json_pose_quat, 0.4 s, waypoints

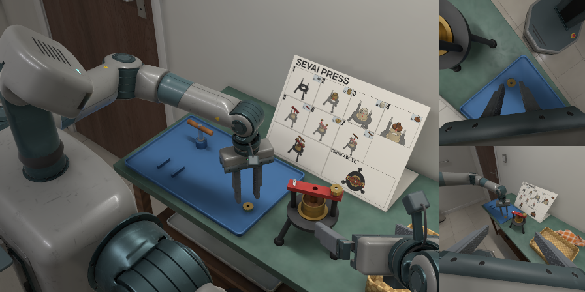R 390 -356 420, 44 69 -58, 76 -63 -17, 128. L 580 83 62, 0 0 -100, -89 47 0, 41. Base. Camera -185 -649 1133, 52 56 -65, 71 -70 -4
{"right": {"position": [0.390, -0.356, 0.420], "rotation": [0.261, -0.818, -0.344, -0.380], "gripper": 0.128}, "left": {"position": [0.580, 0.083, 0.062], "rotation": [0.001, -0.517, 0.856, 0.000], "gripper": 0.041}, "base": [0.000, 0.000, 0.000]}

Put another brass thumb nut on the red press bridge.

{"left": {"position": [0.582, 0.082, 0.053], "gripper": 0.036}}
